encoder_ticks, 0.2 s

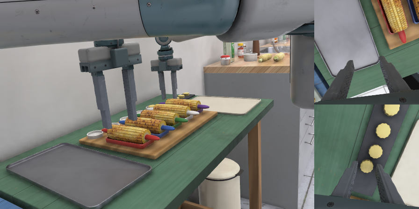R joints 88 44 -96 76 -90 82 -68, 705 -368 35, 0 0 -100, -98 -17 0, 41. L joints 92 47 -85 130 -85 94 67, 465 203 135, 0 0 -100, -26 -97 1, 57. Torso joints 692. Base. Camera 23 654 321, 57 -78 -25, -82 -57 -10
3049,2551,952,2913,1026,2981,1272,41,3092,2587,1080,3523,1079,3114,2814,57,692,0,0,2048

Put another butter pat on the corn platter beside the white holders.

3043,2552,951,2915,1023,2974,1274,41,3092,2587,1080,3523,1079,3114,2815,57,692,0,0,2048
